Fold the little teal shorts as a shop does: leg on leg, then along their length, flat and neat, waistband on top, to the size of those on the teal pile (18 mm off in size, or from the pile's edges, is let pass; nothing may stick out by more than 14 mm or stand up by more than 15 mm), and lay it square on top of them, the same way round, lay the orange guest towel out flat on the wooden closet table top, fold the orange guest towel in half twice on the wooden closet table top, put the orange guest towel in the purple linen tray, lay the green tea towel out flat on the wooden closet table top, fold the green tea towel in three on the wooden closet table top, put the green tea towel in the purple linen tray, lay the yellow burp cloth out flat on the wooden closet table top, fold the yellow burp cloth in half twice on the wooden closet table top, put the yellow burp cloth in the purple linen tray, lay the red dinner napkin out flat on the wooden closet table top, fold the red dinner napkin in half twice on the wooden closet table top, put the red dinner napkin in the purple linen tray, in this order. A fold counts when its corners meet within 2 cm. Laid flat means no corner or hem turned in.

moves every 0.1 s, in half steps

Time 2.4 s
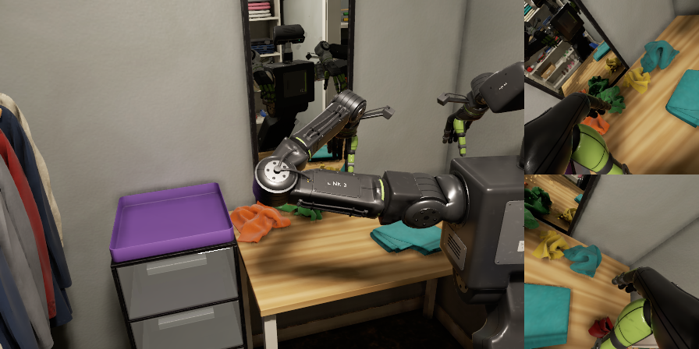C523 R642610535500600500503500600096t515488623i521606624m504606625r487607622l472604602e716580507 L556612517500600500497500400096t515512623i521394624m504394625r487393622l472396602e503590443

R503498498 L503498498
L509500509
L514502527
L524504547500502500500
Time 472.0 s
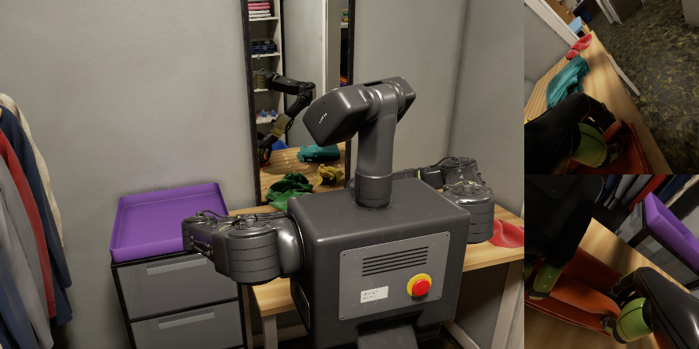C523 R542688525496600499401496487022t515529624i521565625m504566625r487564622l473567609e629617495 L553688490505600501403505475023t515472624i521434625m504434625r488436621l472433609e454633464

R503498498m500507501r500509500l500508500 L502498499t501513499i500495500m500494500r500493500l500493500
R502496499t500496500i500504500r500507500l500505500 L502496499m500496500
R502492499l500503500 L503490498
R504482499r500501500 L504482499t500504500r500499500
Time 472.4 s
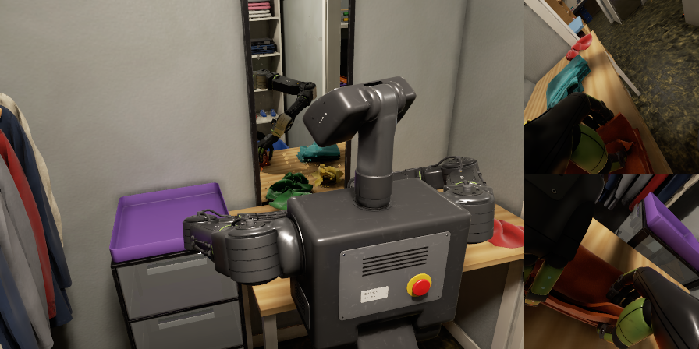C523 R543687525496600499401496487037t515520624i521573625m504572625r487574621l472575609e630617495 L553687490505600502403505475040t515484623i521429625m504429625r488429621l472426609e455633465

R506472501m500501500 L504474499t500494501i500503500m500501500r500506500l500507500
R504464499 L504466499t500484499i500507499m500503499
R503464498t500499500i500501500m500501499r500501500l500501500 L504462499i500506499l500505500
R500464497m500501499 L500464497t500500501i500496500m500498500r500494500l500494500
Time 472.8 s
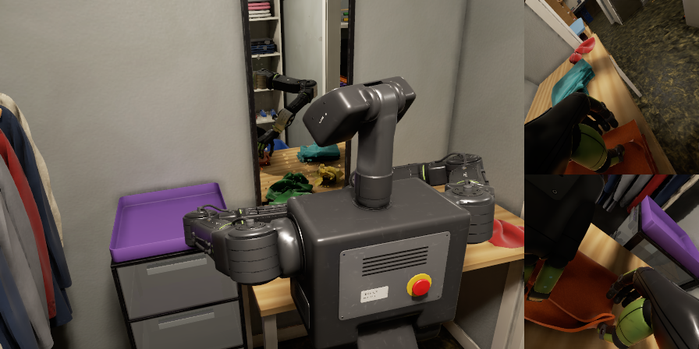C523 R544681525496600499401496487038t515520624i521573625m504573625r487574622l472576609e632614495 L555681490505600502403505475024t515472623i521435625m504431624r488434621l472432609e455630466

R495466496t500498500i500503500m500502500r500502500l500502500 L493468498t500509502i500491501m500495501r500491500l500491500
R485468496500500497500i500502500 L482470496t500509501m500495501
R475470496t500497500i500503500m500503500r500503500l500503500e477476512 L471468494500500497500t500506500i500494500m500495500r500494500l500495500
R466470495500500497500m500502500e469476515 L459470491m500497500r500497500l500497500
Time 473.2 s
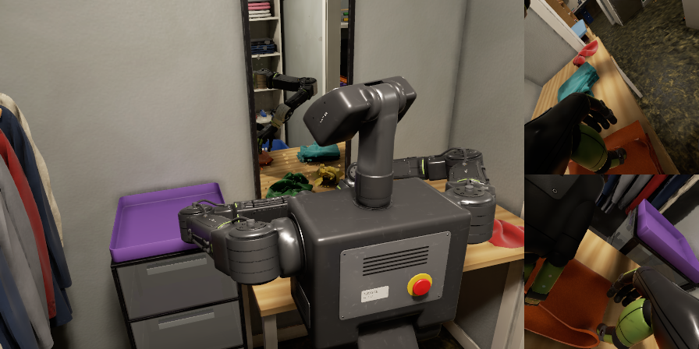C523 R542675525497600499401497487042t515518624i521576625m504575625r487576622l472578609e630610496 L551674489506600502403506475040t515481624i521426626m504426625r488425622l472423609e452626465

R458468496502500496500t500497500i500503500m500503500r500503500l500503500 L449470488500500497500t500504500i500496500m500496500r500496500l500496500
R451470494 L439470485500500497500
R451468494500500497500t500498500i500502500m500502500r500502500l500502500 L439466488t500503500i500497500m500497500r500497500l500497500
R458474493500500497500 L447474489t500502500
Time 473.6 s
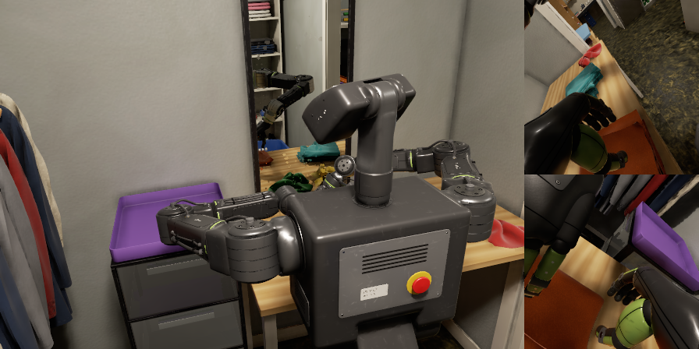C523 R532668524499600500401499487048t515516624i521579625m504578625r487579622l472581609e623606499 L539668487508600503404508475048t515484624i521422626m504422625r488421622l472419609e440622458

R471480494m500501500 L461484491
R486490495 L481492494
hold
R502498499 L502498499500500500500
